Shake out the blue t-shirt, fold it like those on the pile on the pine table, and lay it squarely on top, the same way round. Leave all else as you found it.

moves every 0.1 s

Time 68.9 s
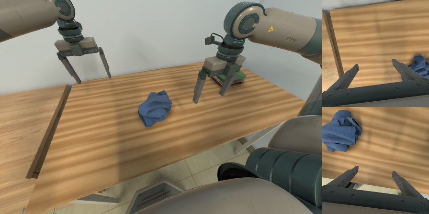C547 R553580339500600500594500535128e634530323 L418575367500600500594500535128e378520293 E480547

R499499499 L499499499
E509499
E530496
E563491
E597486
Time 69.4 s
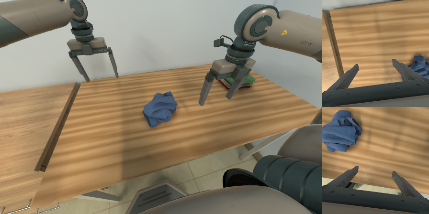C547 R562580334500600500597500526128e642530310 L431575374500600500597500526128e384520304 E485546

L500499498 E626481
E645479
E652478
E646479
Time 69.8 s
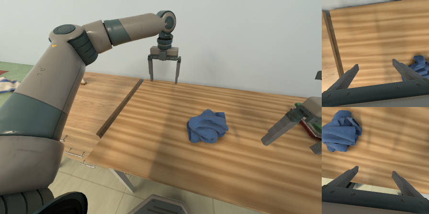C542 R607582284500600500596500471128e663531223 L517577387500600500596500471128e440522353 E517541

R499499499 E628481
E598485
E561491
hold
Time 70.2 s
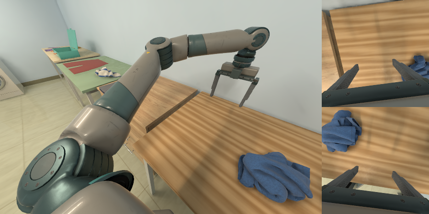C538 R621583230500600500573500431128e642533149 L586578362500600500573500431128e502523366 E543538

hold
hold
hold
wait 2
E499500
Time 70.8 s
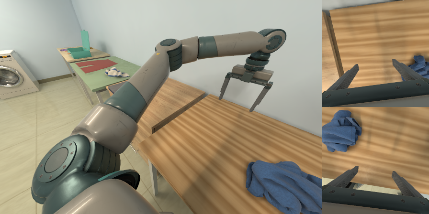C538 R620584225500600500570500428128e639533144 L591578359500600500570500429128e507523366 E546537

E486501
E460504
E426507
E392510
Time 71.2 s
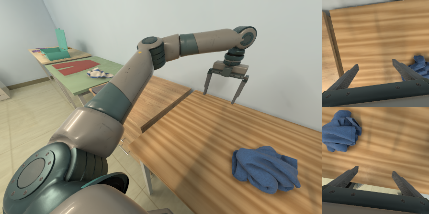C538 R619583246500600500581500442128e652533169 L567578373500600500581500442128e483523365 E536538

E366512
E352513
E352514
E365512
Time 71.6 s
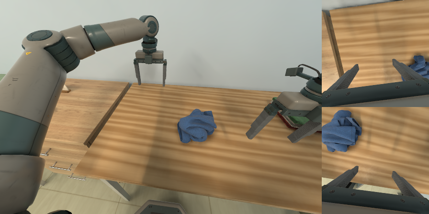C542 R589582311500600500600500497128e659532265 L475577386500600500600500498128e410522333 E502541

E391510
E426507
hold
hold
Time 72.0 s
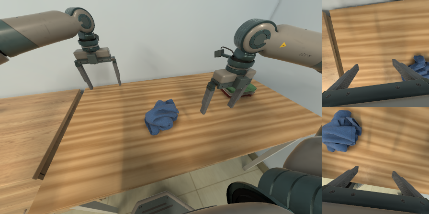C543 R559581335500600500596500529128e640531314 L427576371500600500596500529128e382521300 E483543

hold
hold
hold
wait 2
R496499500500497500500
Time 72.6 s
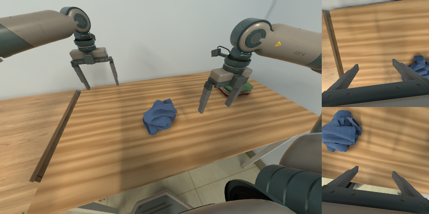C543 R558581335500600500595500530128e639531315 L426576370500600500595500530128e381521298 E483543

R491499502500493500493
R485500505500488500500
R479501507500485500495
R477501509500483500500
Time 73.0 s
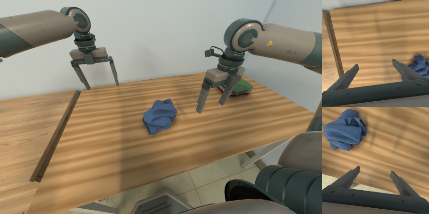C543 R554582337500600500591500542116e636530318 L426576370500600500595500530128e381521298 E483543

R475501509501481500495
R475500509501481500500
R475501509501481500495
R475501509500481500500e478492519
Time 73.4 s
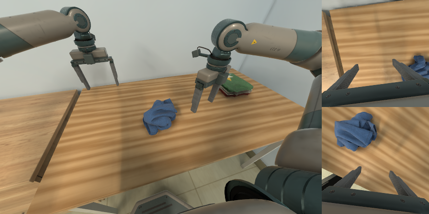C543 R546582341500600500580500560106e629527325 L426576370500600500595500530128e381521298 E483543

R476501509500481500496
R475501509500481500500
R475501509501481500495
R475501509501481500500
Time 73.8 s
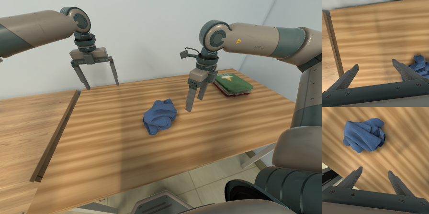C543 R538583344501600500565500576097e622525331 L426576370500600500595500530128e381521298 E483543

R476501509500481500495
R476501509500481501500
R476501509500481501495
R475501509501481501500e476499515
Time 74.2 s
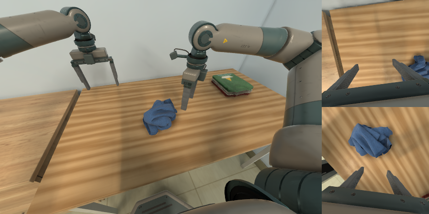C543 R530584347500600500547500588087e615525336 L426576370500600500595500530128e381521298 E483543

R475501509501481500495e475497515
R475501509500481500500e476497514
R476501509500482500500
R480501508500485500500
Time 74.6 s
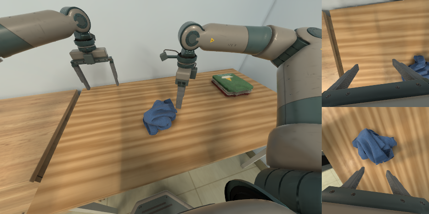C543 R523584350500600500529500596082e607524341 L426576370500600500595500530128e381521298 E483543

R485500506501488500500
R491499503
R495499501501496500497
R498499499500499500497
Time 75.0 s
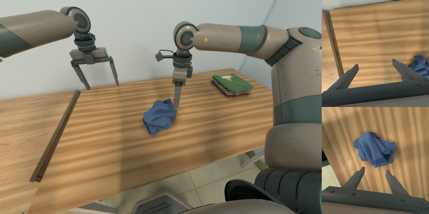C543 R519584352500600500519500598079e603524343 L426576370500600500595500530128e381521298 E483543

hold
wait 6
R500498498
hold
hold
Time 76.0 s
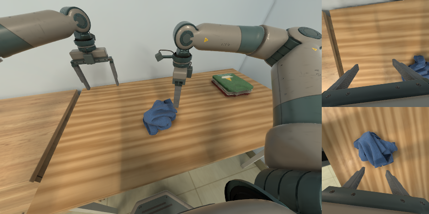C543 R519584352500600500519500598079e603524343 L426576370500600500595500530128e381521298 E483543

hold
R497504500500500500503
R495510502500500501505
R492519505
R490525506
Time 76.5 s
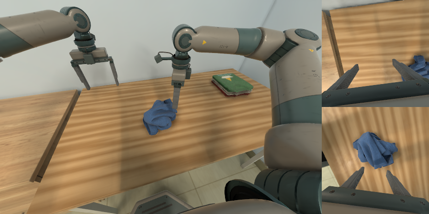C543 R518587353500600500519500598084e602526344 L426576370500600500595500530128e381521298 E483543

R491530505
R494532503
R497533501e497516505
R499532499501500500503
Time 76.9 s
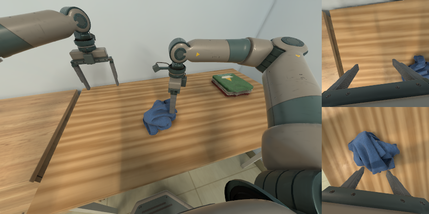C543 R516597354500600500519500598084e600531346 L426576370500600500595500530128e381521298 E483543

R500527499
R499521499
R500512499500500500497
R500506499
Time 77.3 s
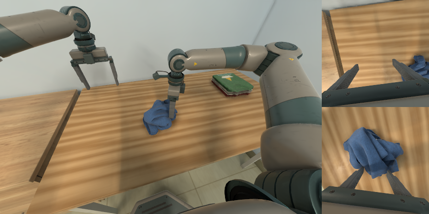C543 R515605354500600500519500598087e600535347 L426576370500600500595500530128e381521298 E483543

R500501499
R500499499500500501490
R500499499500500501490
R500499499500500500490
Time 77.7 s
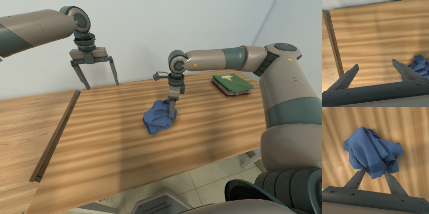C543 R516606354499600500519500598074e601535347 L426576370500600500595500530128e381521298 E483543

hold
R499499499501500500497
hold
R500499499500500500490
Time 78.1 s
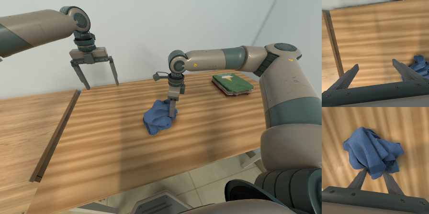C543 R516606354499600500519500598061e600535347 L426576370500600500595500530128e381521298 E483543

R500498499500500500490
R500499499500500500490
hold
R500499499500500500497
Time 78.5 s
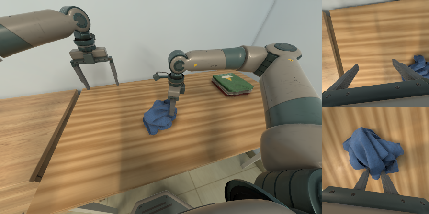C543 R516606354499600500519500598041e600535347 L426576370500600500595500530128e381521298 E483543

hold
R500499499500500500490
R500499499500500500490
R499499499500500500490
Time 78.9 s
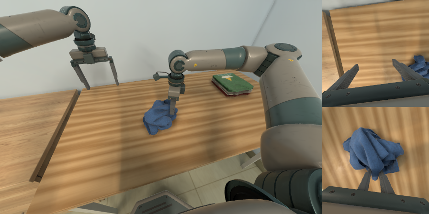C543 R516606354499600500519500598028e600535347 L426576370500600500595500530128e381521298 E483543

R499499499500500500490
hold
R500499499
R500499499500500500491
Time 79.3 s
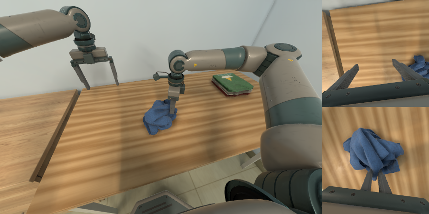C543 R515606354499600500519500598011e600535347 L426576370500600500595500530128e381521298 E483543

R500499499500500500491
R500499499500500500495
R500499499501500500495
hold
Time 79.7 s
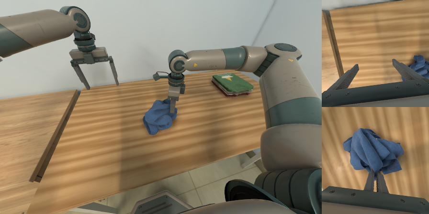C543 R516606354499600500519500598008e600535347 L426576370500600500595500530128e381521298 E483543

hold
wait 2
R500498499
R500495499e498495501 L500496499e501498502
R500491499e498491501 L500491499e502493502
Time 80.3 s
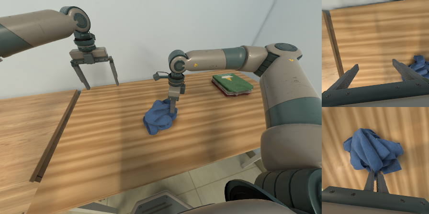C544 R516606354499600501519500598008e601535347 L426576370500600500595500530128e381521298 E483543

R500486499e498486501 L500486499e501488502
R500482498e498483501 L500481498e501484501
R499476499e498478501 L500477498e501479502
R499472499e498474501 L499472499e502475501
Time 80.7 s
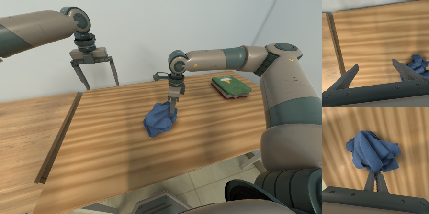C543 R516606354499600501519500598008e601536347 L426576370500600500595500530128e381522298 E483543

R499467499e498472501 L499467499e503472502
R500465499e498470500 L499464499e503471502
R500467499e498471501 L500467498e502472502
R500468499e498471501 L500468498e502472502
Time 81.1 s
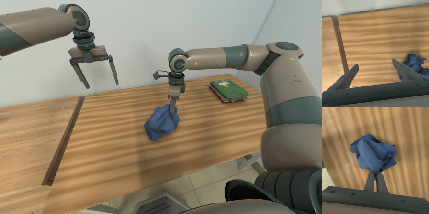C543 R515604354499600501519499598008e600534347 L426575370500600500595500530128e382520298 E483543

R500470499e498473501 L500471499e502472502
R500469499e498472501 L500469499e502472502
R500469499e498471501 L500469499e502472502
R500469499e498471501 L500469498e502472502
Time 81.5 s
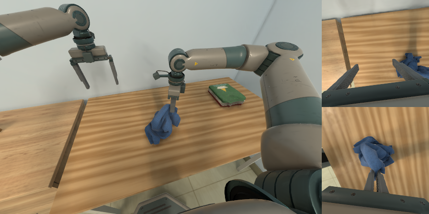C543 R516604354499600501519500598008e600535347 L426575370500600500595500530128e382522298 E483543

R500470498e498472501 L500471498e502473502
R500470498e498473501 L500471498e502473502
R500470499e498472501 L500470499e502473502
R500471499e498472501 L500470499e502472502
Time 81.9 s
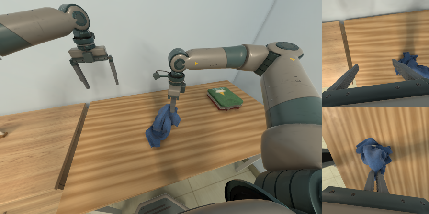C543 R516604354499600501519500598008e601535347 L426575370500600500595500530128e382522298 E483543

R500470499e498472501 L500470499e502472502
R500469499e498472501 L500470498e502472502
R499470499e498472501 L500470498e502473502
R499470499e498472501 L499470498e502473502
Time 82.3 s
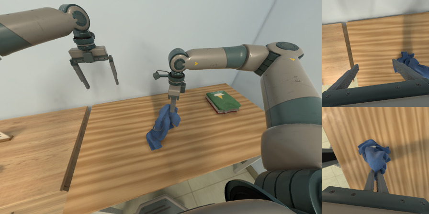C543 R516604354499600501519500598008e601535346 L426575370500600500595500530128e382521298 E483543

R499472498e498473501 L499472499e502474502
R500471498e498474501 L499471499e502474502
R500471498e498474501 L500471499e502474502
R500471499e498473501 L500471498e502474502
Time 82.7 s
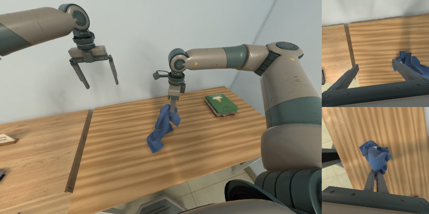C543 R516604354499600501519500598008e601534346 L426575370500600500595500530128e382520298 E483543

R500471499e498473501 L500472498e502474502
R500472499e498474501 L500473498e502475502
R500472499e498474501 L500472499e502475502
R500472499e498474501 L500472499e502475502
